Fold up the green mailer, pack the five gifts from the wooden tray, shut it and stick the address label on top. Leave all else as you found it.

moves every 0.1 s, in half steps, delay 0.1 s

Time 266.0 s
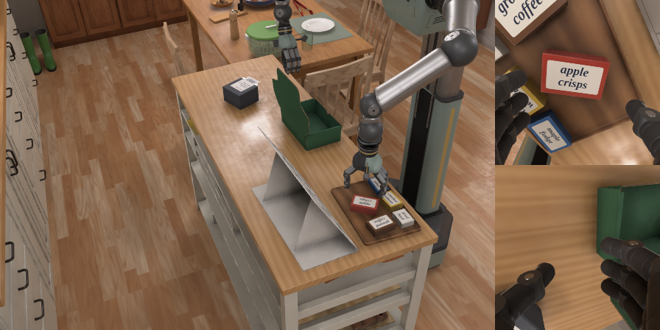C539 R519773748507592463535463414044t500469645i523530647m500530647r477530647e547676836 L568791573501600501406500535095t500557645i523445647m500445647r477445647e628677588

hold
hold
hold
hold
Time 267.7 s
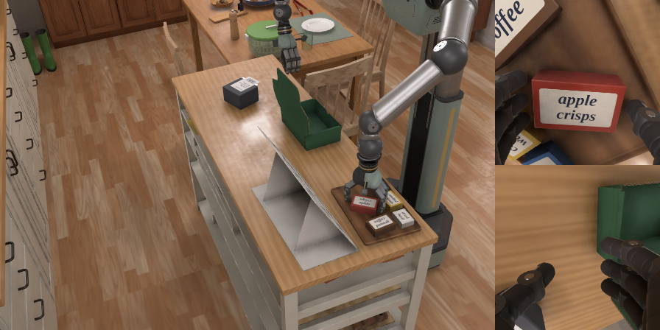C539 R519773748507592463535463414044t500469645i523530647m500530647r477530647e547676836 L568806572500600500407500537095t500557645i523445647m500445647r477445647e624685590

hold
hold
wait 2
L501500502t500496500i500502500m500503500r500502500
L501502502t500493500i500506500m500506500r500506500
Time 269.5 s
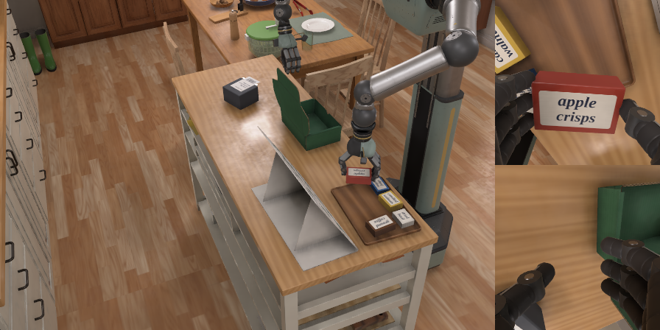C539 R519772748507592462535463414044t500469645i523530647m500530647r477530647e547676836 L565788595500600500401500514080t500549645i523452647m500451647r477451647e629677587

L475486625500464500500
L477488631502462499500
L479488630502464499500
L479488630500466500500e428510539
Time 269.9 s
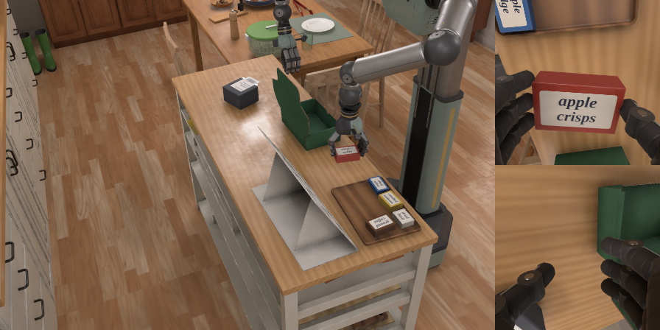C539 R519773748507592462535462414044t500469645i523530647m500530647r477530647e547676836 L559786622500600500401500487080t500549645i523452647m500452647r477452647e618678591

L476488629500470500500e420506549
L471488625500476500500e414508559
L463492621502484499500e415512568
L456494616503492501500e416512577
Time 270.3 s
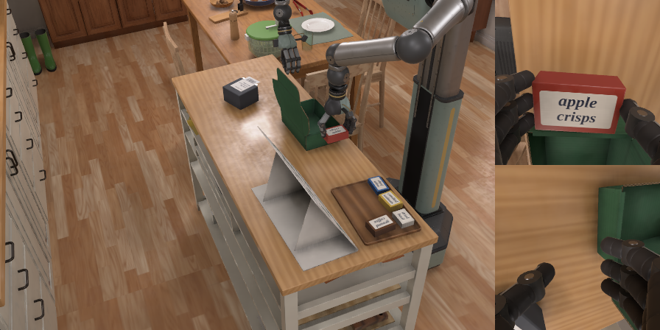C539 R519773749507592462535462414044t500469645i523530647m500530647r477530647e547676836 L553784650500600500406500467080t500549645i523452647m500452647r477452647e601680602

L454500612e420514584
L453502611e428518589
L451502612e431512598
L450502615
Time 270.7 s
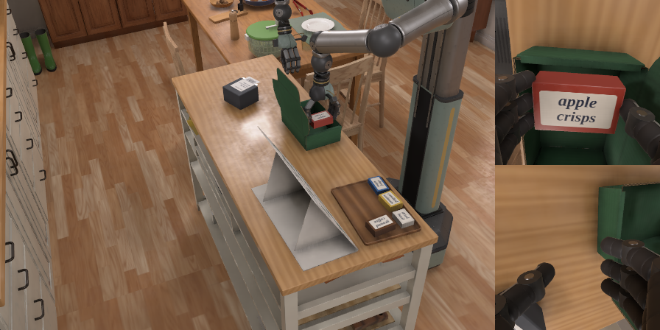C539 R519773749507592462535462414044t500469645i523530647m500530647r477530647e547676836 L542784675501600500406501465080t500549645i523453647m500452647r477452647e584683619

L451500616
L458502612
L471502588
L483500557
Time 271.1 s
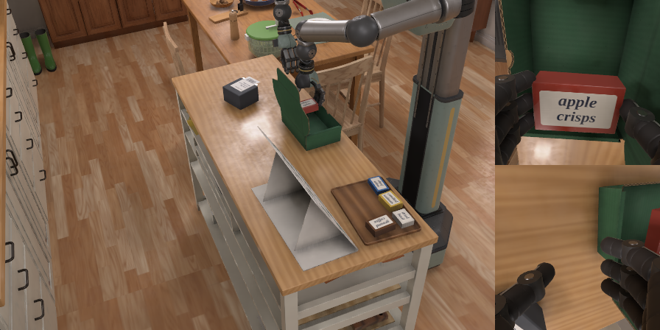C539 R518773749507592462535462414044t500469645i523530647m500530647r477530647e547676836 L531785702501600500406501465080t500549645i523453647m500452647r477452647e571686647

L492498526
L500498504
hold
hold
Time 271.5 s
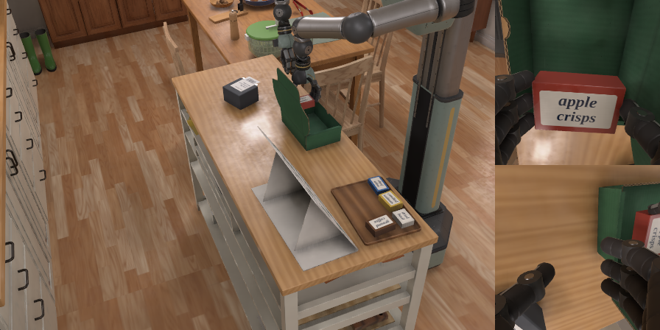C539 R519773749507592462535462414044t500469645i523530647m500530647r477530647e547676836 L529785706500600501406500465080t500549645i523452647m500452647r477452647e570686651

hold
hold
hold
L503498498500498500500
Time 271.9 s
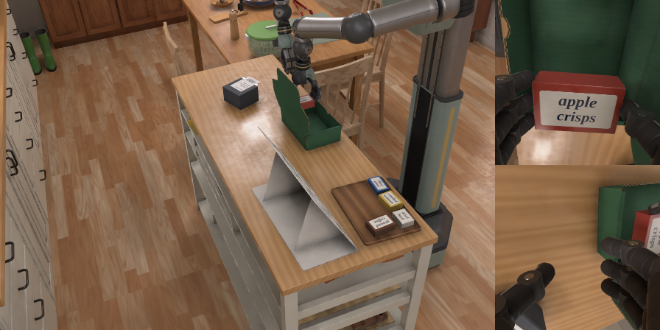C539 R519773749507592462535462414044t500469645i523530647m500530647r477530647e547676836 L529785706500600501406500465080t500549645i523452647m500452647r477452647e570686651

hold
hold
hold
hold
L507520500
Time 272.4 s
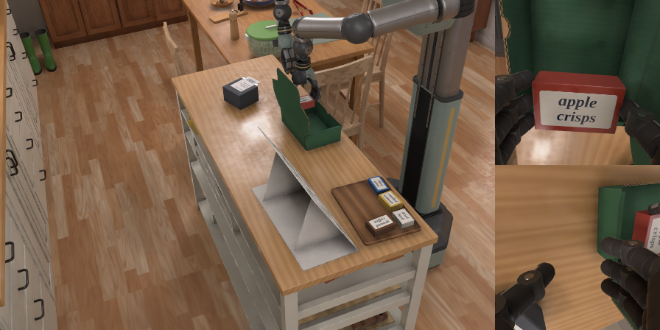C539 R519773749507592462535462414044t500469645i523530647m500530647r477530647e547676836 L529785706500600501407500464080t500549645i523452647m500452647r477452647e570686651

L511544503
L508568502
L502578499
L503566498
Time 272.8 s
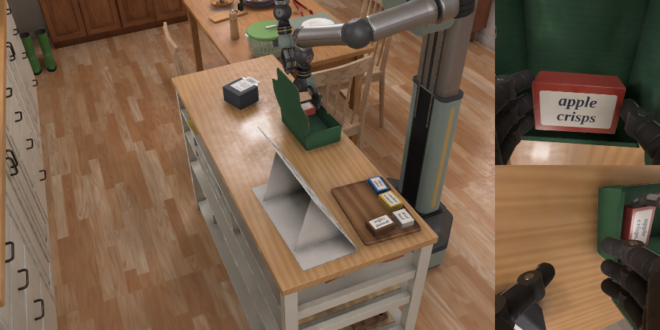C539 R519773749507592462535462414044t500469645i523530647m500530647r477530647e547676836 L530797706501600501407501464080t500549645i523452647m500452647r477452647e571692653

L502542499
L501520497
L503504498
hold
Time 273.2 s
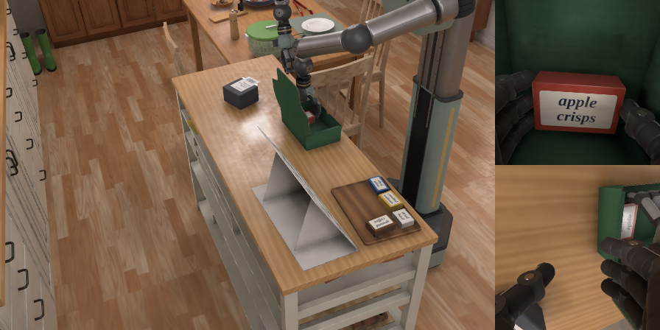C539 R519773749507592462535462414044t500469645i523530647m500530647r477530647e547676836 L530805706500600500407501464080t500549645i523452647m500452647r477452647e572698656

hold
L502500499t500491500i500504500m500505500r500504500
L503500501t500497500i500501500m500502500r500501500
L504498500t500501500i500499500m500499500r500499500
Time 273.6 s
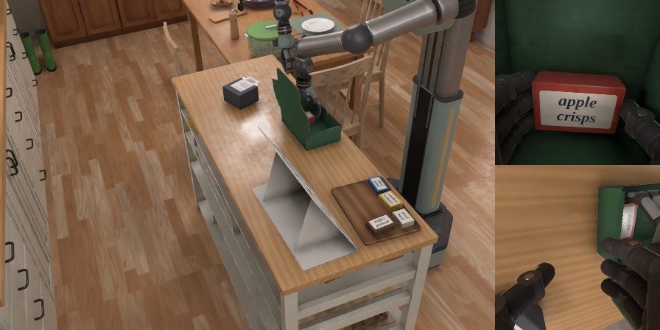C539 R519773749507592462535462414044t500469645i523530647m500530647r477530647e547676836 L530805706500600501407500464080t500549645i523452647m500452647r477452647e572698656

L503490498
L503470498t500501500i500499500m500499500r500499500
L503448498i500499500m500499500r500499500
L505424490t500503500i500497500m500497500r500497500
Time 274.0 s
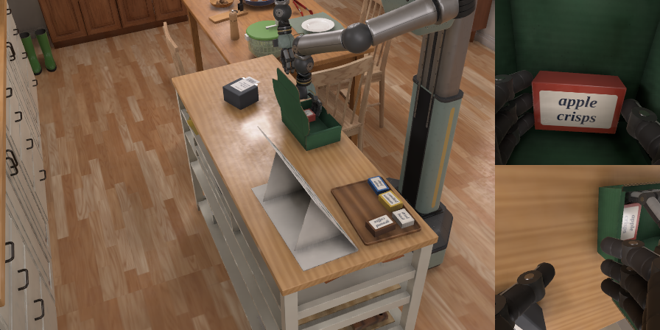C539 R519773749507592462535462414044t500469645i523530647m500530647r477530647e547676836 L530801706500600501407500464084t500551645i523450647m500450647r477450647e572697655

L512414474t500506500i500495500m500495500r500495500
L527440437t500505500e511458433
L546476402
L551494384t500501500i500499500m500499500r500499500
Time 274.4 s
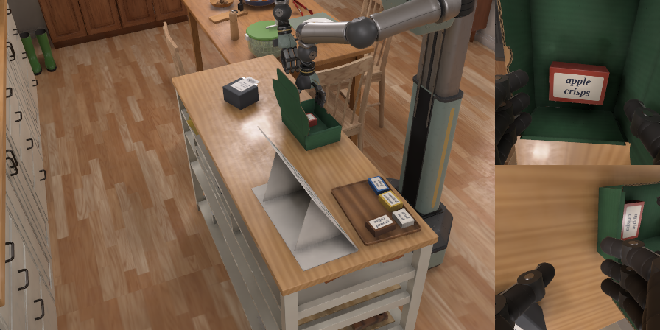C539 R519773749507592462535462414044t500469645i523530647m500530647r477530647e547676836 L534787697500600500407500464092t500556645i523446647m500446647r477446647e572687644

L549498384
L548498386
L551496387
L553496391e565482418
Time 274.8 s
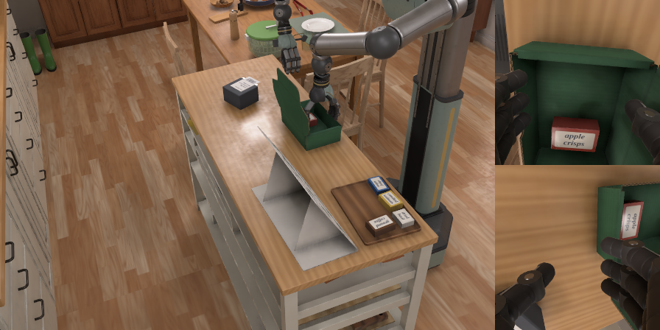C539 R519773748507592462535462414044t500469645i523530647m500530647r477530647e547676836 L544787671500600501407500464093t500556645i523445647m500446647r477446647e584685621

L554496392
L550496390
L550500385
L554504385
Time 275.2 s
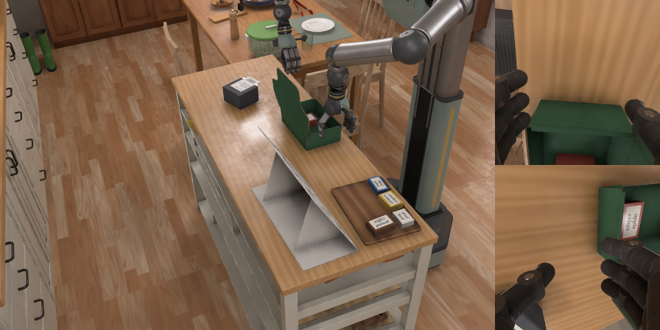C539 R519773749507592462535462414044t500469645i523530647m500530647r477530647e547676836 L555786647500600501407500464093t500556645i523445647m500446647r477446647e600682603

L561506388
L562510387e590492455
L557512390e580490465
Re497500495 L554510392
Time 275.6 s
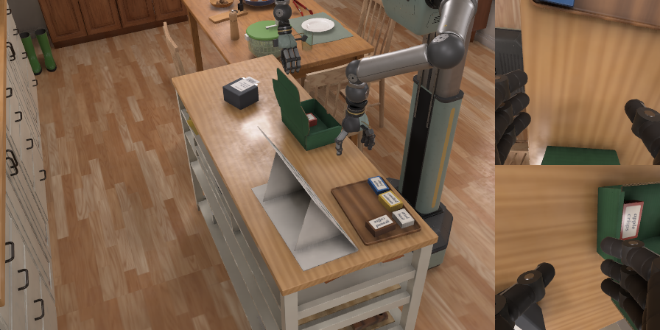C539 R519773748507592462535462414044t500469645i523530647m500530647r477530647e547676836 L568788622500600501407500464093t500556645i523445647m500446647r477446647e621680590

L553508395
L553506395
L557508390
L558506392
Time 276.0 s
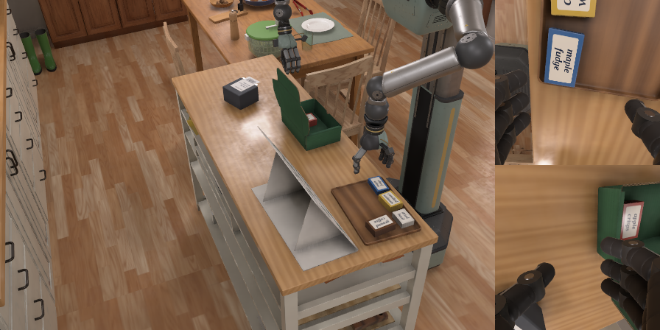C539 R519773748507592462535462414044t500469645i523530647m500530647r477530647e547676836 L579790598500600501407501464093t500556645i523445647m500446647r477446647e638679585

L556506400
L545504421
L529502447
L515500475
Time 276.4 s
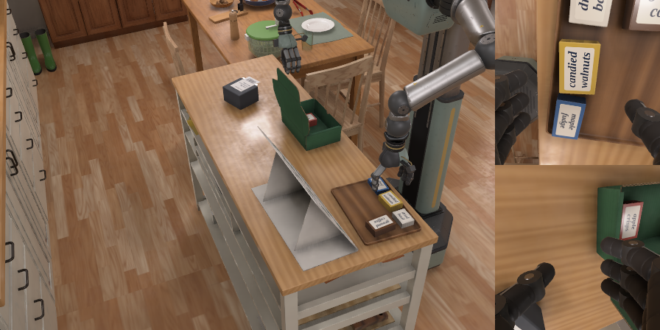C539 R519772748507592463535463414044t500469645i523530647m500530647r477530647e547676836 L590792578500600501407500464093t500556645i523445647m500446647r477446647e651679584

hold
L501498502
hold
hold
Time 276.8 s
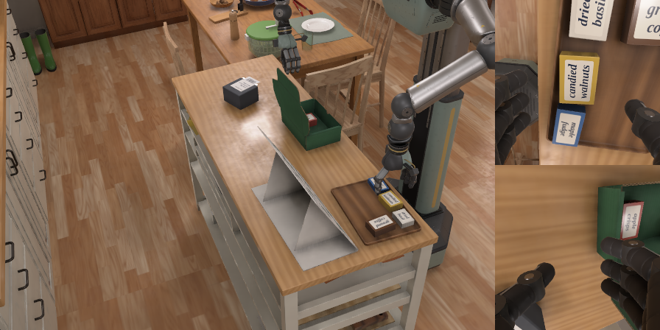C539 R519773748507592462535462414044t500469645i523530647m500530647r477530647e547676836 L591792576500600501407500464093t500556645i523445647m500446647r477446647e653679584

hold
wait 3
L502512503498498501500t500496500i500503500m500503500r500503500
L502528503t500493500i500507500m500507500r500507500
L502542503500498500500t500490500i500510500m500510500r500510500
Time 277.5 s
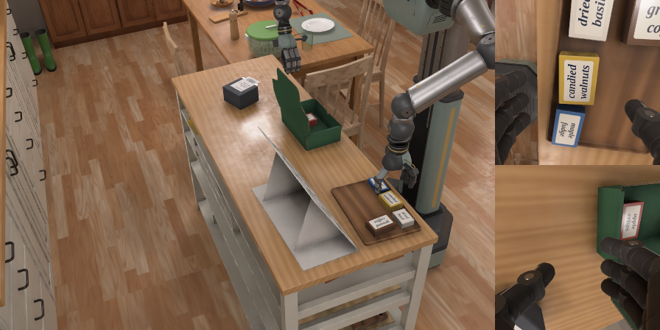C539 R519773748507592462535463414044t500469645i523530647m500530647r477530647e547676836 L591793576500600500407500464092t500556645i523446647m500446647r477446647e652679584

L499548503500498500500t500490500i500511500m500511500r500511500
L499544503i500511500m500511500r500511500
L502534503t500495500i500505500m500505500r500505500
L502518503t500495500i500504500m500504500r500504500
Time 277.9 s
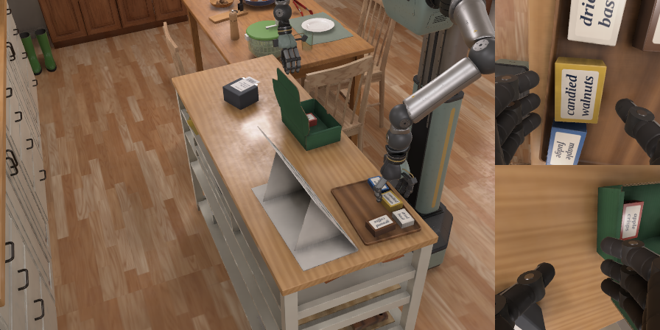C539 R519773748507592463535463414044t500469645i523530647m500530647r477530647e547676836 L591803577500600500407500463070t500546645i523458647m500458647r477458647e648683584

Lt500504500i500501500m500501500r500501500
Lt500498500i500505500m500505500r500505500
Li500501500m500501500r500501500
Lt500496499i500501500
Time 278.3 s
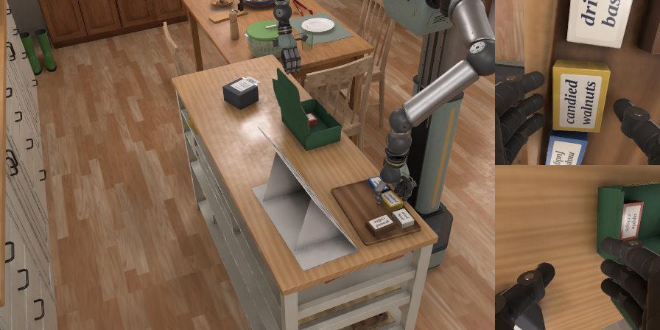C539 R519773748507592462535463414044t500469645i523530647m500530647r477530647e547676836 L591806577500600500407500463066t500545645i523461647m500461647r477461647e647684584

Lt500494500i500502500m500502500r500502500
L504500502t500492500i500506500m500506500r500506500
Lt500490500i500509500m500509500r500509500
Lt500489500i500505500m500505500r500505500
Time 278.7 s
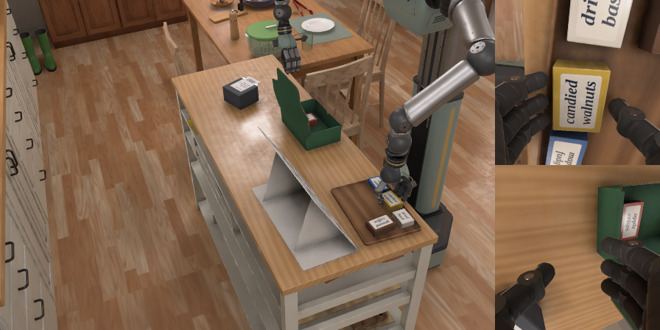C539 R519773748507592462535463414044t500469645i523530647m500530647r477530647e547676836 L591806577500600500407500463055t500538645i523465647m500465647r477465647e647684584

Lt500495500i500505500m500505500r500505500
L501496502t500498500i500501500m500501500r500501500
L501486502t500494498i500504499m500504499r500504499
L500462500t500489497i500506499m500506499r500506499
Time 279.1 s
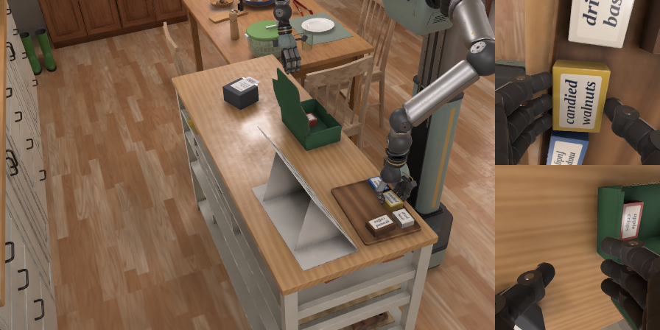C539 R519773748507592463535463414044t500469645i523530647m500530647r477530647e547676836 L591806577500600500407500463047t500534646i523469647m500469647r477469647e647684584

L494440513t500487497i500507499m500507499
L481432542i500508499m500508499r500507499e501474497
L468438574e481478500
L454458601e453490503
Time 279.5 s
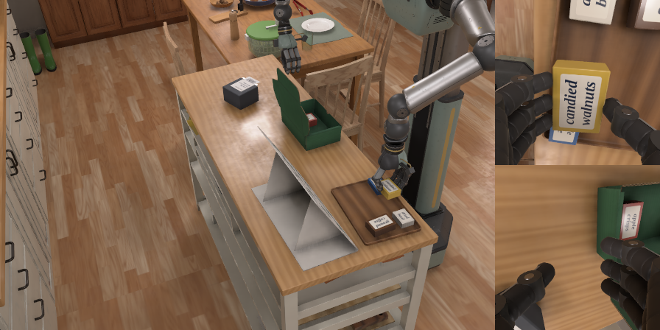C539 R519773748507592463535463414044t500469645i523530647m500530647r477530647e547676836 L588793583500600500407500462045t500533645i523470647m500470647r477470647e650680584

L448478614i500507498e434498507
L445486613e423504512
L446486610502502499500e413504518
L447486609e413502523
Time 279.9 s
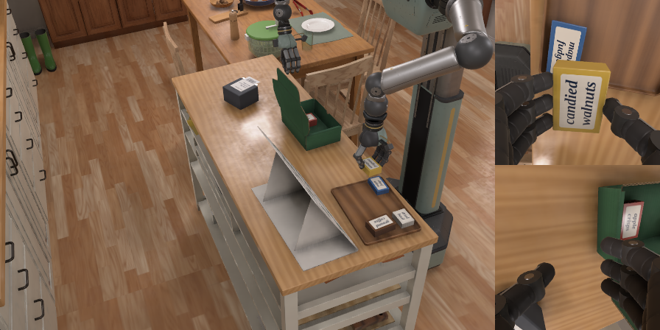C539 R519773748507592462535462414044t500469645i523530647m500530647r477530647e547676836 L576788607500600500407500463045t500533645i523470647m500470647r477470647e638679585

L445486613e404500531
Re495496496 L447490617
L446492615500502500500
L444492612
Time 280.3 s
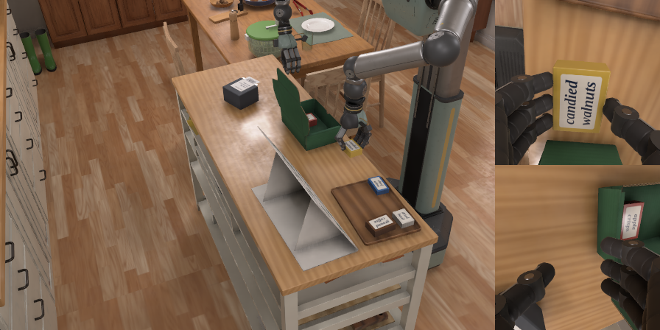C539 R519772748507592462535462414044t500469645i523530647m500530647r477530647e547676836 L564786632500600500407500464045t500533645i523470647m500470647r477470647e618679592

L444496612
L447496617
L451500619
L451502616
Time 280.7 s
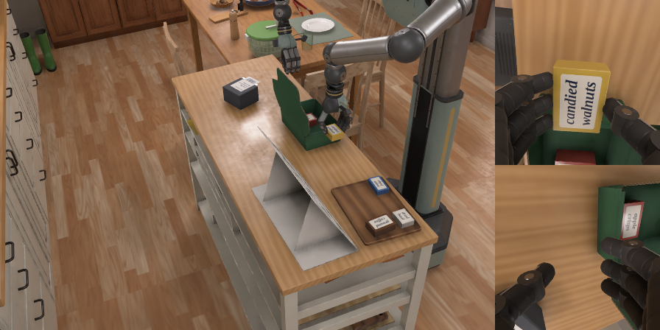C539 R519773748507592462535462414044t500469645i523530647m500530647r477530647e546675836 L551786657501600500407501464045t500533645i523470647m500470647r477470647e597681605

L452502614
L449500613
L455500603
L467500581
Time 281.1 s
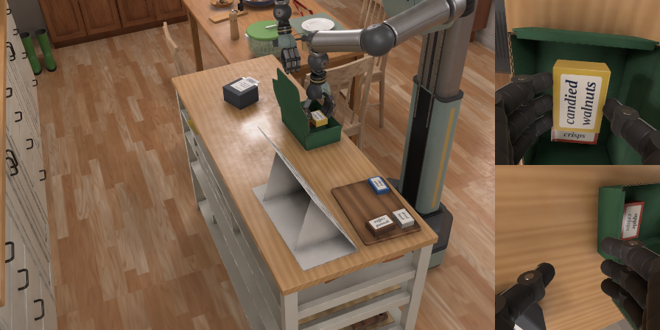C539 R519773749507592462535462414044t500469645i523530647m500530647r477530647e547675836 L540786682501600500407501464045t500533645i523470647m500470647r477470647e581685625

L481498554
L495498522
L501498502
hold
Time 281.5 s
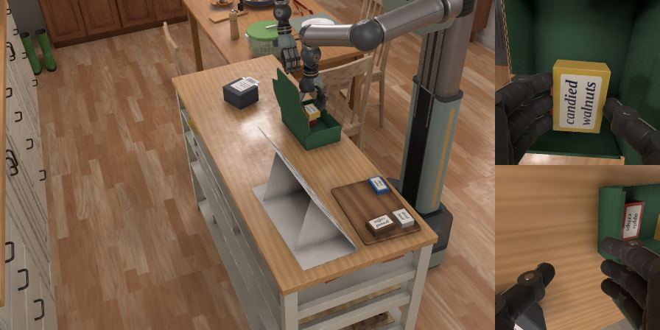C539 R519773749507592462535462414044t500469645i523530647m500530647r477530647e546675836 L536787692501600500407501464045t500533645i523470647m500470647r477470647e575687637

hold
hold
hold
L503498498
